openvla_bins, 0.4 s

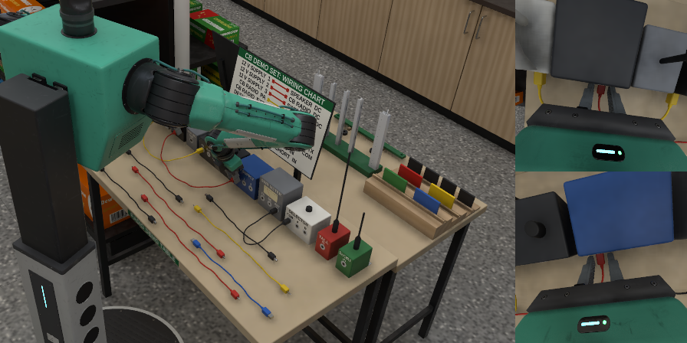R -83 20 2087, 19 63 76, 64 50 -58, 25. L -311 -160 2296, 20 63 75, 64 50 -59, 26. Base. Camera 1335, 7 -79 -60

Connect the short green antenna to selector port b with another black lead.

127 118 118 128 128 128 58 127 116 118 128 128 128 58 128 128 128
